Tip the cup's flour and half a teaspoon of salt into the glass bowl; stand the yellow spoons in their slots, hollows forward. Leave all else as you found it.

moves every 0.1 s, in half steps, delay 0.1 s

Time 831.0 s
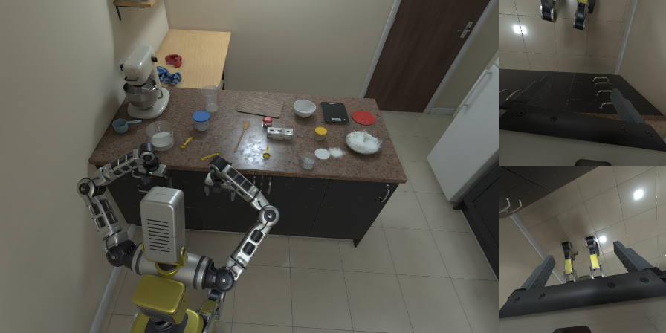C549 R475777442500600500597500478110e527754405 L403768450500600500403500522110e343746429

hold
R500496500 L500496500
R500488500e500488500 L500488500e500488500
R500476500e500474500 L500476500e500474500
R500464500e500464500 L500464500e500464500
R500456500e498458500 L500456500e502458500
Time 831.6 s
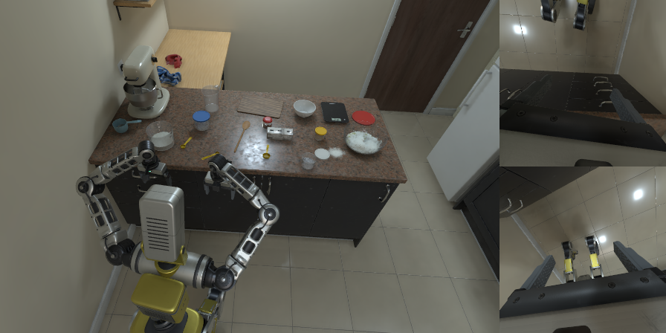C549 R475774442500600500597500478110e527752405 L403765450500600500403500522110e343744429

R500448500e496454500 L500448500e504454500
R500450500e498454500 L500450500e502454500
R500456500e500456500 L500456500e500456500
R500460500e500458500 L500460500e500458500
R500460500e500460500 L500460500e500460500
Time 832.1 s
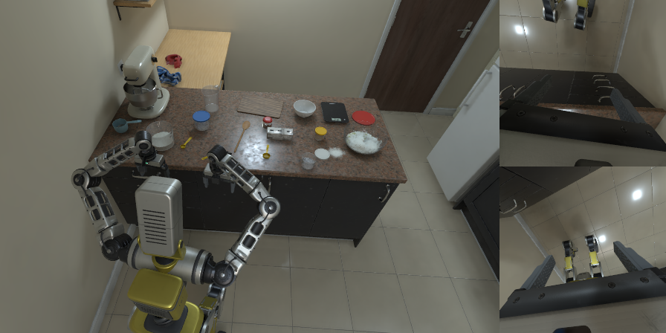C549 R475760442500600500597500478110e526740405 L403751450500600500403500523110e343732429

R500460500e500460500 L500460500e500460500
R500460500e500460500 L500460500e500460500
R500460500e500460500 L500460500e500460500
R500460500e500460500 L500460500e500460500
R500460500e500460500 L500460500e500460500
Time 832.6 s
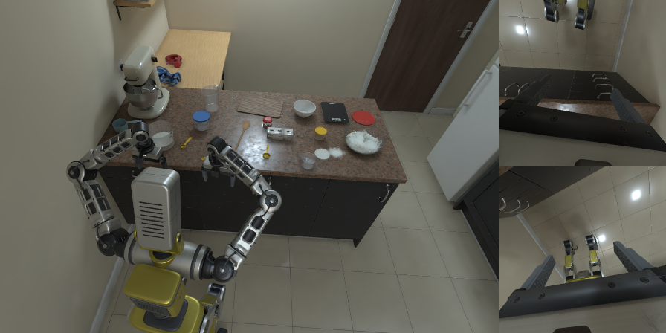C549 R475750442500600500597500478110e526729405 L403741450500600500403500522110e343721429

R500462500e500460500 L500462500e498460500
R500460500e500460500 L500460500e500460500
R500462500e500462500 L500462500e500460500
R500462500e500460500 L500460500e500460500
R500466500e502462500 L500464500e498462500
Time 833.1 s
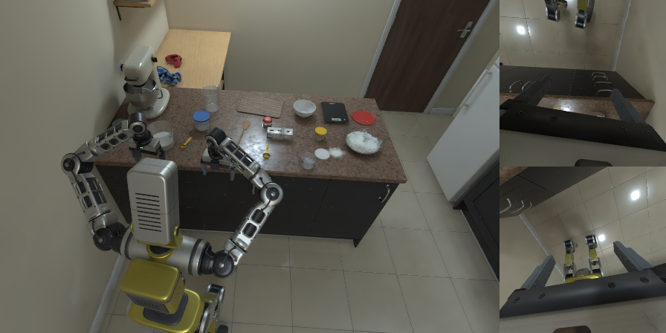C549 R475738442500600500597500478110e526718405 L403730450500600500403500522110e343710429

R500474500e504466500 L500474500e494466501
R500486500 L500488500
hold
hold
hold
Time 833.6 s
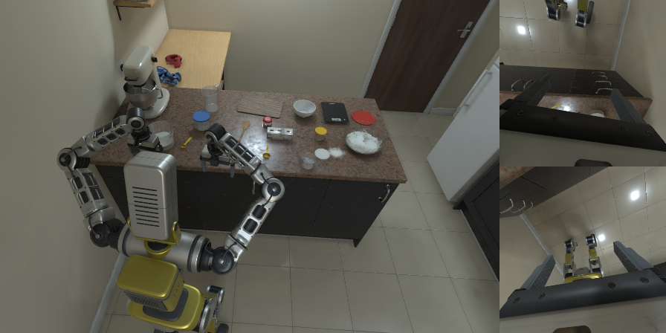C549 R475734442500600500597500478110e527711405 L403725450500600500403500522110e343703429

hold
R500498502502502498479 L500498502502500500471
R507500513511510495500e503480486 L504498519517500496500e492488485
R516500524519522490461e505460470 L508498537533498493460e483480472
R523498533530532483500e500446458 L511498549545496491460e479488474
R528496539536538480474e492442457 L514498558551496489475e478502484
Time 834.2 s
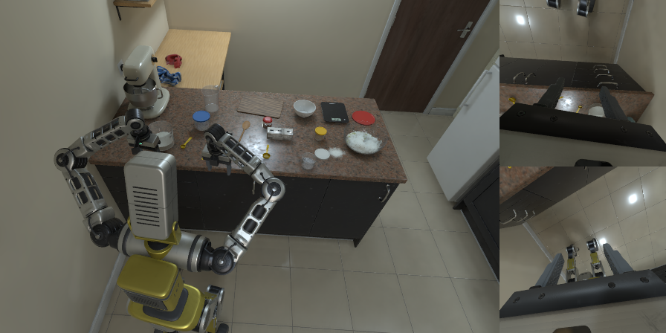C549 R476734445504600507595498470059e527707402 L404725454502599512402500522058e341701426

R530496543538540478500e489456467 L512496556547498489500e479508490
R530496541538540480500e488472485 L509494545539500490500e483508492
R525496535532534483500e486484495 L507496531527498493500
R519494528526526487500 L504496519519498496500
R514496520517516490500 L503498512510500497500
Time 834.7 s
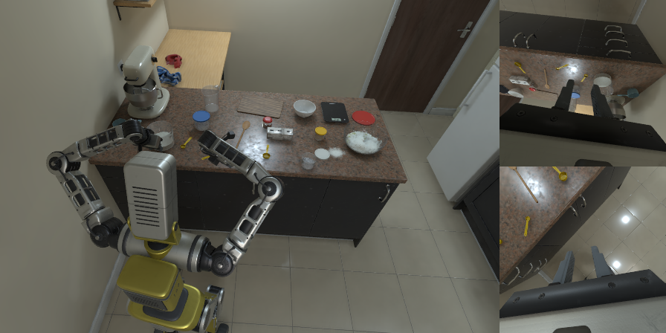C549 R484733455529590533578497438033e524697395 L407724467510587548402500519033e337702423

R507498511511510493500 L501498508506500499500
R503500506506506497500
R504500504504504498500 L500500500502500500500
hold
L500500500
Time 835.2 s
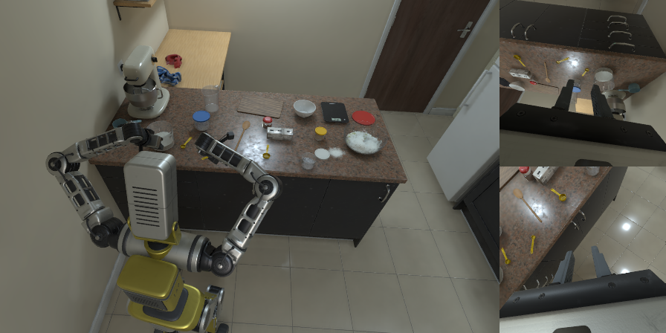C549 R486733459538584538571500430033e523696395 L407724469510584553402500519033e336703423

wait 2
B500500503
B502500511
B504500523
B505500536
R498500502 B506500547
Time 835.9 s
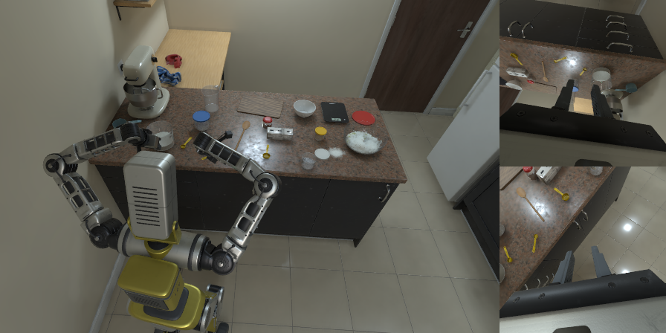C549 R483732461537584540573500432033e521696399 L404724468509584554401500516033e334703421

B508501557
L498500500 B509501565
R498500502 B510501571
B511500575
L498498498 B511500577
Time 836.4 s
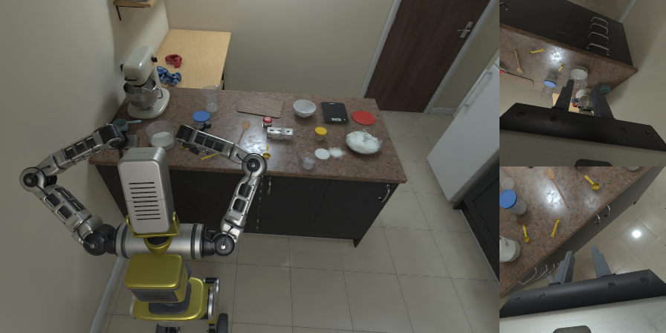C549 R458733475527584547586500450033e509696422 L379724465497584554400500494033e321703402

R500500500502500500500 B511501577
B510501574
B510501570
L502500500 B509501564
B508500556
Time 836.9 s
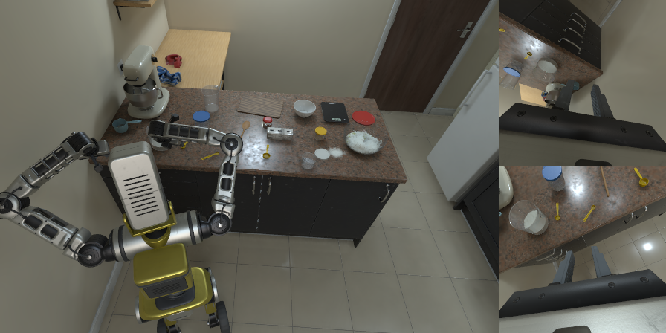C549 R426732483514584553596500473033e487696448 L352724453483584552405500469033e312703376

B506500546
R502500500 L502500500 B505500535
B503500523
R502500500 L502500502 B502500510
R504500500 B505500497
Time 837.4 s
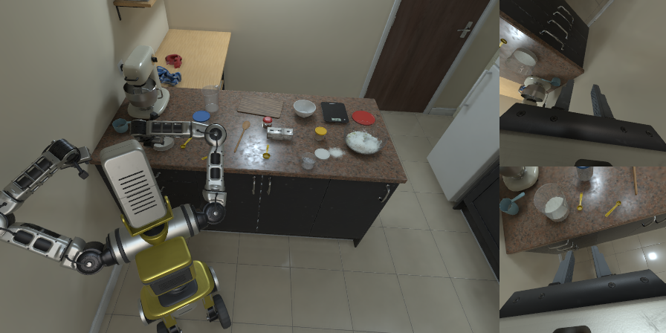C549 R403732484505584554600500492033e472696459 L336724441474584548412500452033e310703361

B514500485
B526500473
R499502506 L499504508 B538499461
R501502506498502500500 B548498451
B556497444
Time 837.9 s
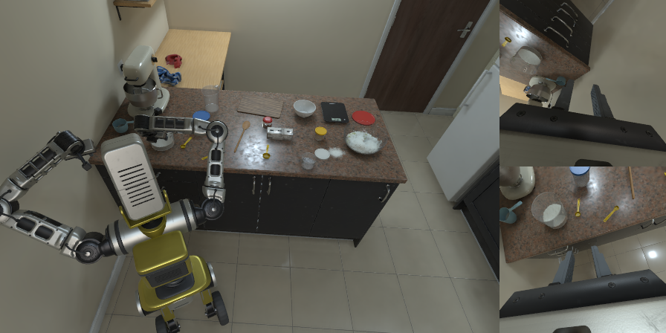C549 R407732495508584554599500485033e474696465 L337724457477584550409500458033e306703378

B561496438
L500500502 B564496434
B565496432
B564496434
B561496438
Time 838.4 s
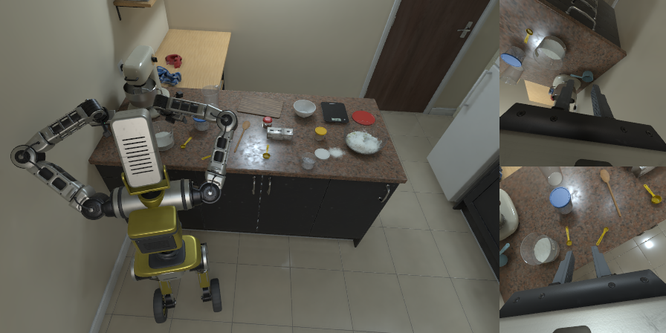C549 R426732527521584550592500461033e484696482 L350724506489584553402500480033e301703437

B555497444
B547498451
B537499461
R498498496 B526499472
L498498496 B514499485
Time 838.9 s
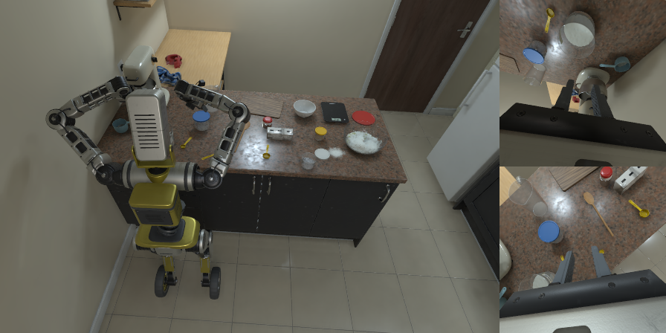C549 R448733550530584545583500444033e496696494 L369724546500584554400500500033e308703487

R496498496
L497498494
hold
hold
hold
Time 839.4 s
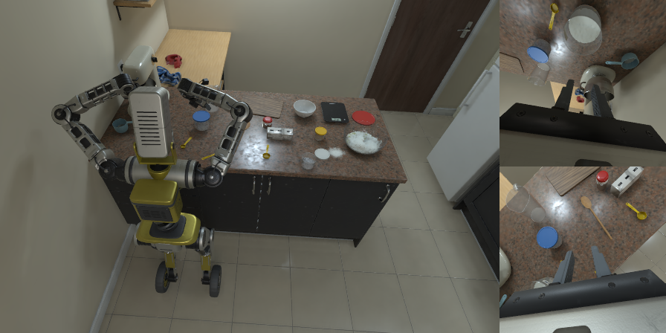C549 R451732552531584544581500442033e498696496 L372724549502584554400500503033e309703493

hold
R500500500 L500500500
hold
hold
hold
R500470500 L510508499499514508500
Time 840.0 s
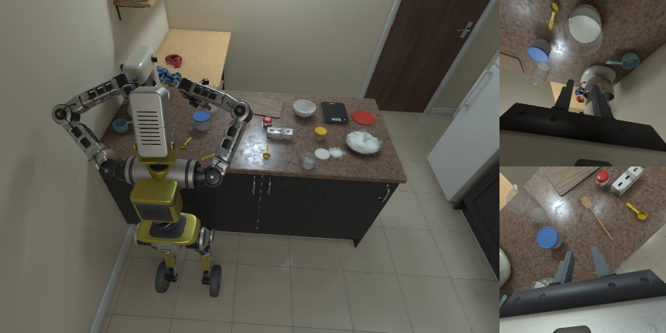C549 R451732553532584544581500442033e498696496 L372724549502584554400500503033e309703493

R500438498e484472480 L520518498498530516500
R498416498e473456467 L528528497498544522500
R498410500e464452462 L535532496498552524500
R500418502e465464470 L539536496499558526500
R500436500e474478483 L543538496499560528500
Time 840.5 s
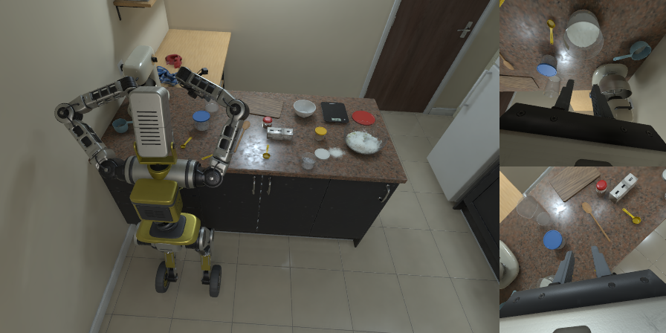C549 R451716552531584544581500442033e492688490 L378729549505585552406486532033e311704496

R500464500 L545536495499560528500
L543536494501562528500
L541538492503562526500
L541538492503562526500e516508520
L541536492503562524500e518506520
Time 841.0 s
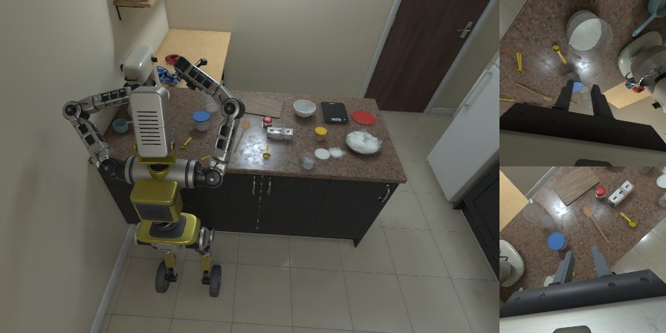C549 R451707552531584544581500442033e489685488 L389739547511587548445465576033e315707503

L541536492503562524500e518508522
L541536492503562524500e520512524
L541538492505562525500e522514524
L541536490508564523500e520514522
L539536488508564521500e520512520
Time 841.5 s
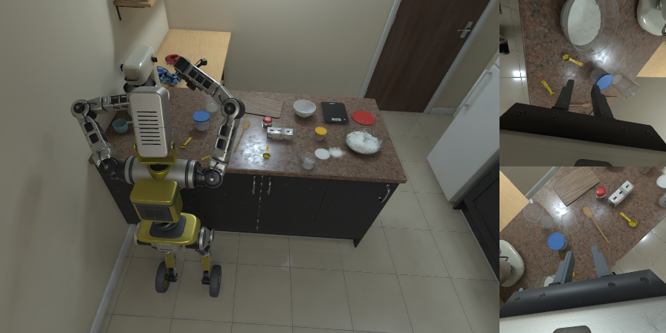C549 R451708552532584544581500442033e489685488 L400749545517589543505456590033e321709509

L539536488508562521500
L539538490508562521500
L539536490510564519500
L539536490510564519500
L539536488512564519500e524512519
